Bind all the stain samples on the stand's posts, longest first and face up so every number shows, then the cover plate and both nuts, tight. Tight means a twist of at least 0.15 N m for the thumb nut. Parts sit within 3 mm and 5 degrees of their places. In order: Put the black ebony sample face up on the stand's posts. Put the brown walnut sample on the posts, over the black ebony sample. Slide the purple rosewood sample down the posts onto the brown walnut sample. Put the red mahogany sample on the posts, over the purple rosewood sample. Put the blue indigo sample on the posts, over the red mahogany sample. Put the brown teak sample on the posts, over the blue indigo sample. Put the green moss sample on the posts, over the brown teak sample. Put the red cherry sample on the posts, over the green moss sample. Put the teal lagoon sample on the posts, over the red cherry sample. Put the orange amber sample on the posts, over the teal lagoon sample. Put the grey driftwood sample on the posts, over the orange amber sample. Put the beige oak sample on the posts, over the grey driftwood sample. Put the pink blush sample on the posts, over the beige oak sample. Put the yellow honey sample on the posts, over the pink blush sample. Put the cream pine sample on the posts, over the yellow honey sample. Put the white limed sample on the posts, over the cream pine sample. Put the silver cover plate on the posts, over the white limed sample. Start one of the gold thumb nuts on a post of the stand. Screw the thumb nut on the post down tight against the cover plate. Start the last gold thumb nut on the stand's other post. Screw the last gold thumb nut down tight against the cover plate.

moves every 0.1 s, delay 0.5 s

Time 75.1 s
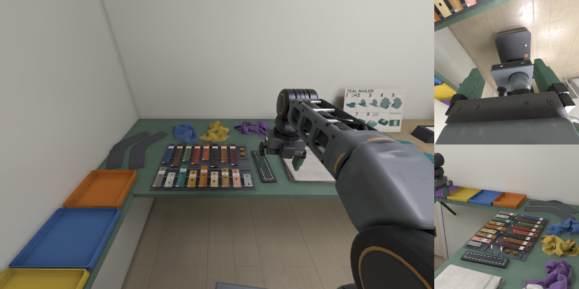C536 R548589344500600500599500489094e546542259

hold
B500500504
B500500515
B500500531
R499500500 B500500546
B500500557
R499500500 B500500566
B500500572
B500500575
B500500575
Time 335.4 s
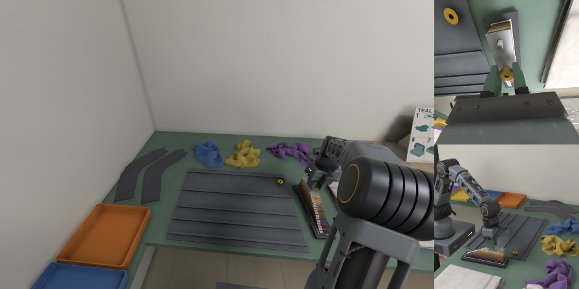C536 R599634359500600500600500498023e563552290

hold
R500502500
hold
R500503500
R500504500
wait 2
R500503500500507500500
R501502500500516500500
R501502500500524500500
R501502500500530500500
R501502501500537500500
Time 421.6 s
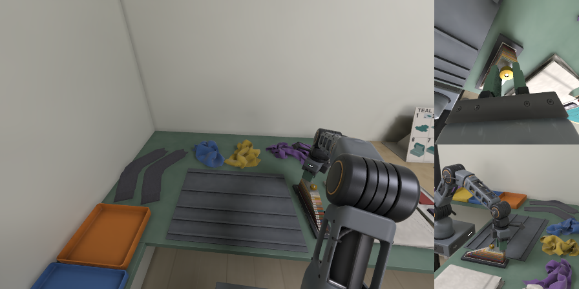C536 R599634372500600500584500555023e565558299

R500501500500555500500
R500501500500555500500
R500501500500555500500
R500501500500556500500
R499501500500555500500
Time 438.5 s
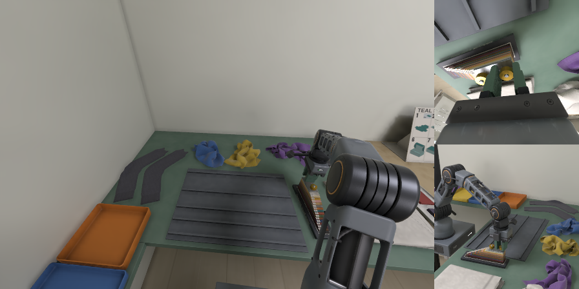C536 R599635371500600500528500596024e565558299

R500499500500556500500
R500499500500555500500
R500499501500555500500
R500500501500556500500
R500500501500556500500
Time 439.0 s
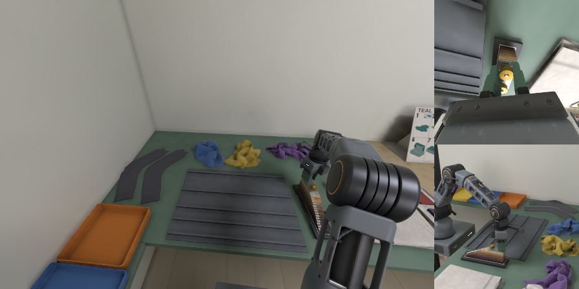C536 R599635371500600500596500527024e565558298

R500500501500555500500
R500500501500555500500
R500499500500556500500
R500499500500556500500
R500499500500555500500
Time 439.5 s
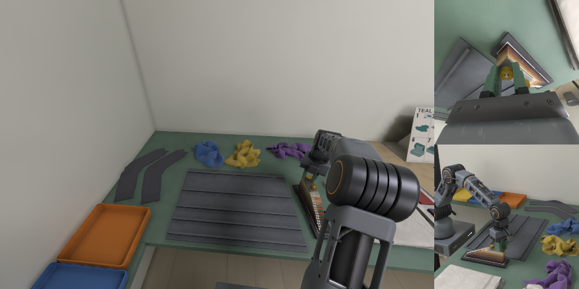C536 R599635371500600500573500432024e566558299

R500499501500555500500
R500499501500555500500
R500499500500555500500
R500499500500556500500
R500499500500554500500
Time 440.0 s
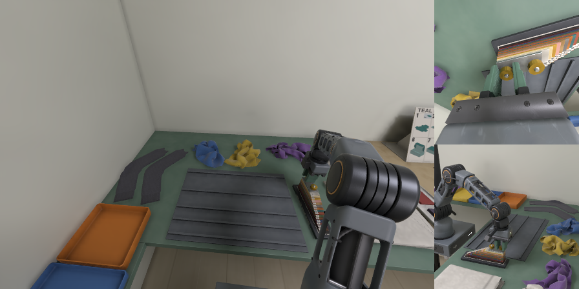C536 R599635371500600500480500402024e566558299

R500499500500545500500
R500499500500532500500
R500499500500518500500
hold
hold
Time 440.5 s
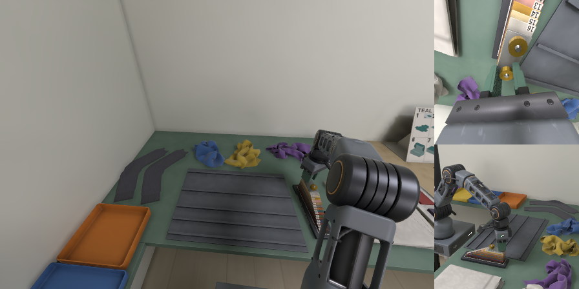C536 R599635371500600500406500465024e566558299

hold
hold
hold
R500498500
hold
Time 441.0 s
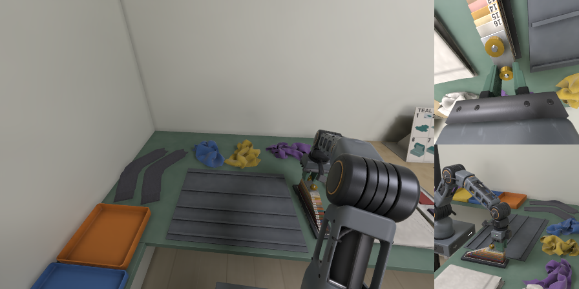C536 R599635371500600500401500515024e566558299

hold
R500498500500500500514
R500498500500500500508
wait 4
R499500500500494500500
R500500500500483500500
R500500500500468500500
R500501500500455500500
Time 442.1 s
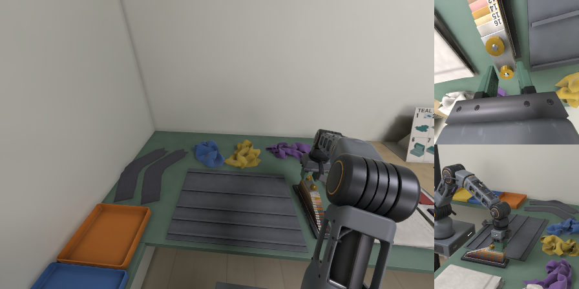C536 R599635371500600500401500515033e566558299

R500501500500448500500
R500500500500445500500
R501499500500445500500
R500499500500445500500
R500500500500445500500
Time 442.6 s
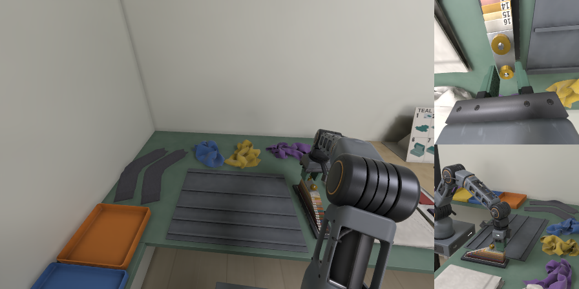C536 R599635371500600500401500490032e565558299

R500500500500444500500
R500500500500444500500
R500500500500445500500
R500500500500445500500
R500500501500445500500
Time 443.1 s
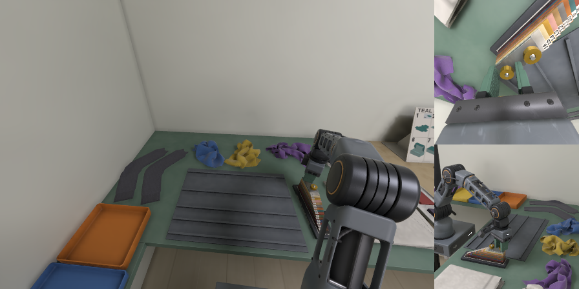C536 R599635371500600500454500411032e565558299

R500500501500445500500
R500500500500445500500
R500500499500445500500
R500500499500445500500
R500500500500445500500
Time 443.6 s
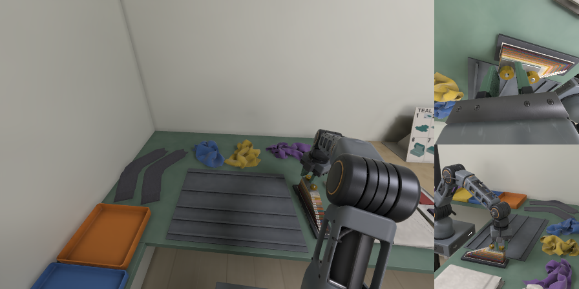C536 R599635371500600500551500414032e565558298

R500500500500444500500
R500500500500445499500
R500499500500445499500
R500499500500444500500
R500500499500444500500
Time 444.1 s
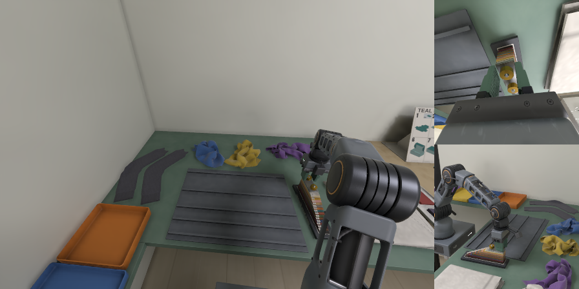C536 R599635371500600500600500508032e566558299

R500501499500445500500
R500501500500445500500
R500501501500445500500
R500500500500445500500
R499499500500451500500
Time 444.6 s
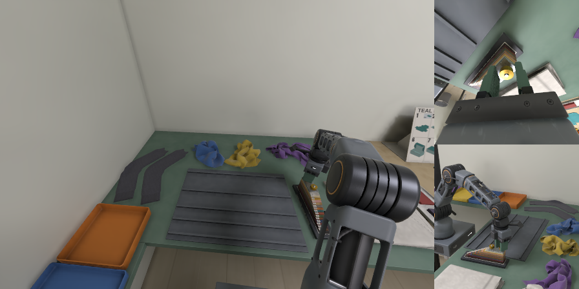C536 R599634372500600500554500584032e565558298

R500500500500461500500
R500500501500475500500
R500500500500489500500
hold
hold
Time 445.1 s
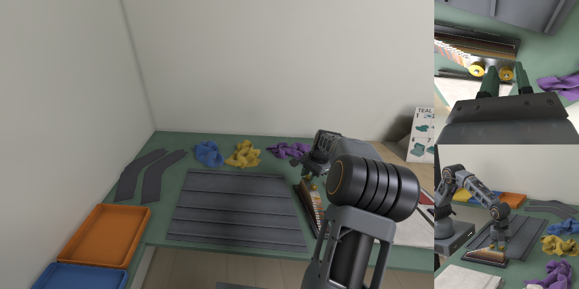C536 R599635371500600500457500590032e566558299

R500500500500500500494
hold
hold
hold
hold
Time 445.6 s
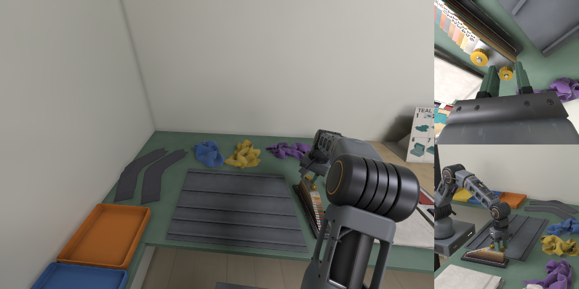C536 R599635371500600500425500566032e565558299

R500500500500500500494
hold
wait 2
R500500501500500500494
hold
hold
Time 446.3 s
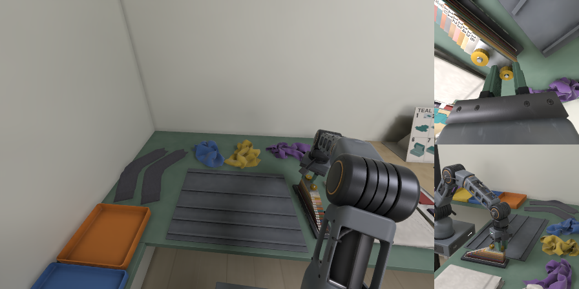C536 R599635371500600500425500566024e565558299

R500500500500512500500
R500499500500525500500
R500499500500539500500
R500499500500549500500
R500499500500554500500
R501499500500555500500
R501499500500556500500
R501499500500556500500
R500499500500556500500
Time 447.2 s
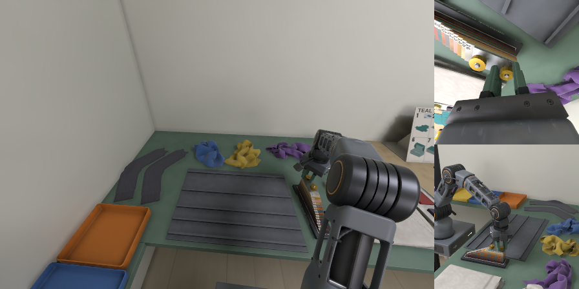C536 R599635371500600500451500587024e565558299

R500499500500555500500
R500499500500555500500
R500499500500555500500
R500499500500556500500
R500499500500556500500
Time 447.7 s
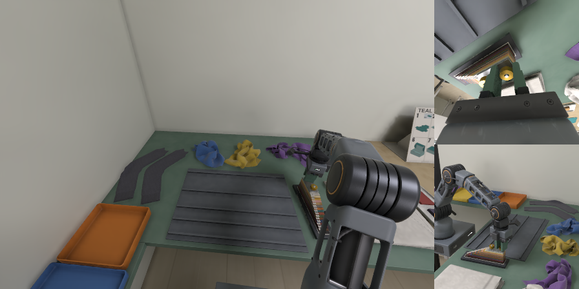C536 R599635371500600500547500588024e566558299

R500499500500555500500
R500499500500555500500
R500499500500555500500
R500499500500556500500
R500499500500556500500
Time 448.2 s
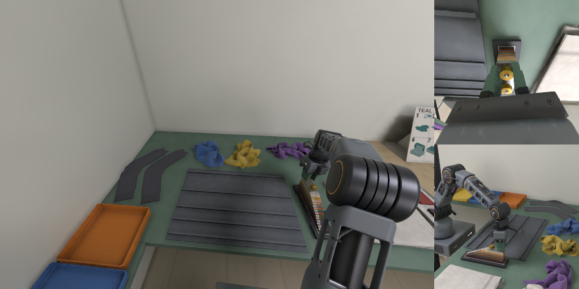C536 R599635371500600500600500506024e566558299

R500499500500556500500
R500499500500555500500
R500499501500555500500
R500499501500555500500
R500499501500555500500
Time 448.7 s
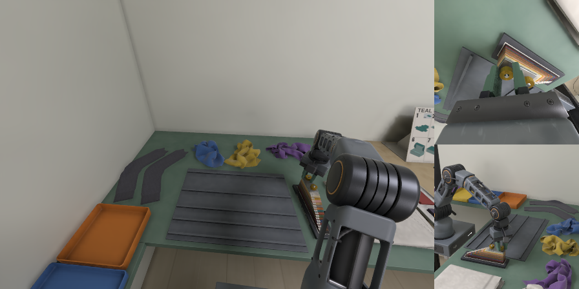C536 R599635371500600500558500419024e566558299

R500499501500556500500
R499499501500556500500
R499500501500555500500
R499500501501553500500
R499499501501544500500
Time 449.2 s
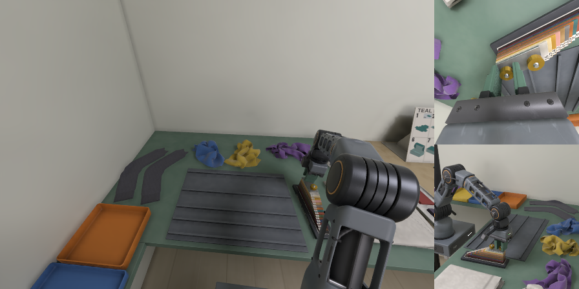C536 R599635371500600500461500408024e566558299

R499499500500533500500
R500499500500518500500
hold
hold
R499499501500500500515
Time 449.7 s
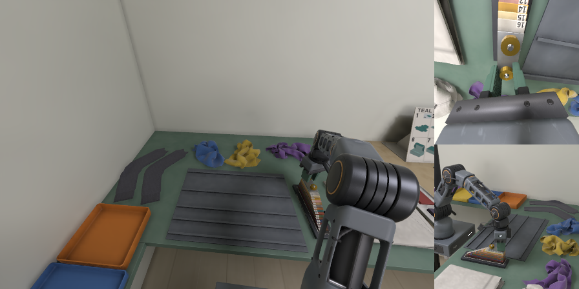C536 R599635371500600500401500483024e565558299

R499499501500500500508
hold
hold
R500500499500498500500
R500501500500489500500
R500501500500476500500
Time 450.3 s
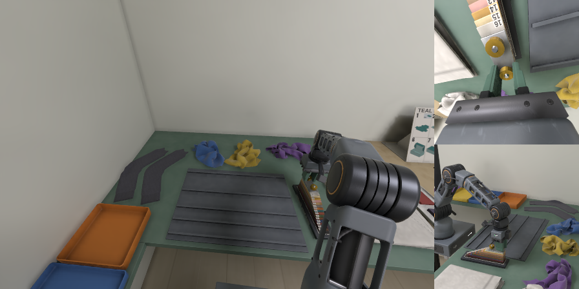C536 R599635371500600500401500514024e565558299

R500501501500461500500
R500500501500451500500
R500500501500446500500
R500500500500445500500
R500500499500445500500
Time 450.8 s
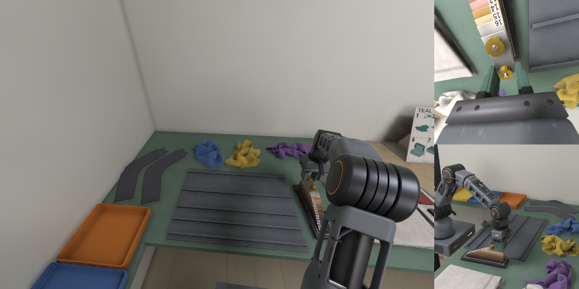C536 R599635371500600500400500508032e565558299

R500500499500445500500
R500500499500444500500
R500499499500445500500
R500499500500445500500
R500499500500445500500
